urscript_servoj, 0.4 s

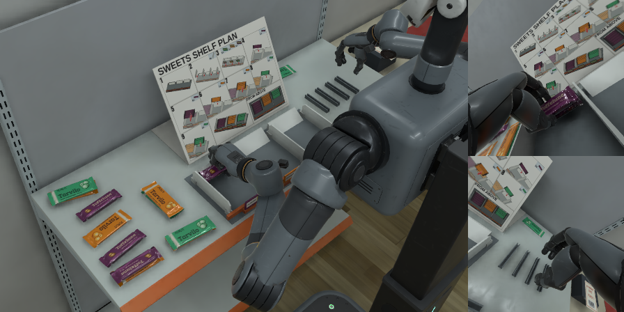R joints -20 69 -1 130 40 -56 39, 469 -373 154, 0 0 -100, 100 0 0, 42, tips 17 17 124, 26 76 125, 6 76 125, -13 40 67. L joints -6 44 -51 113 -49 -51 91, 471 146 53, 48 1 -88, -88 -2 -48, 29, tips 17 -23 123, 25 -68 124, 6 -68 124, -13 -42 57. Torso joints 798. Base. Camera -307 838 1194, 50 -47 -73, -66 -75 3
servoj([-0.3576, 1.2097, -0.0126, 2.2633, 0.6972, -0.9706, 0.6774]) # right
rq_move(143) # right
set_thumb([0.017, 0.017, 0.124]) # right
set_index([0.026, 0.076, 0.125]) # right
set_middle([0.006, 0.076, 0.125]) # right
set_ring([-0.013, 0.040, 0.067]) # right
servoj([-0.1058, 0.7716, -0.8844, 1.9765, -0.8524, -0.8933, 1.5896]) # left
rq_move(178) # left
set_thumb([0.017, -0.023, 0.123]) # left
set_index([0.025, -0.068, 0.124]) # left
set_middle([0.006, -0.068, 0.124]) # left
set_ring([-0.013, -0.042, 0.057]) # left
set_torso([0.798])
set_base([0.000, 0.000, 0.0000])

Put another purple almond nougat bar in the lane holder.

servoj([-0.3570, 1.2098, -0.0131, 2.2621, 0.6982, -0.9699, 0.6766]) # right
rq_move(142) # right
set_index([0.027, 0.076, 0.125]) # right
set_middle([0.006, 0.075, 0.124]) # right
set_ring([-0.013, 0.040, 0.066]) # right
servoj([-0.1050, 0.7510, -0.8904, 1.9269, -0.8765, -0.8702, 1.6163]) # left
rq_move(217) # left
set_thumb([0.018, -0.037, 0.120]) # left
set_index([0.024, -0.060, 0.122]) # left
set_middle([0.006, -0.062, 0.122]) # left
set_ring([-0.013, -0.041, 0.058]) # left
set_base([0.000, 0.000, 0.0001])
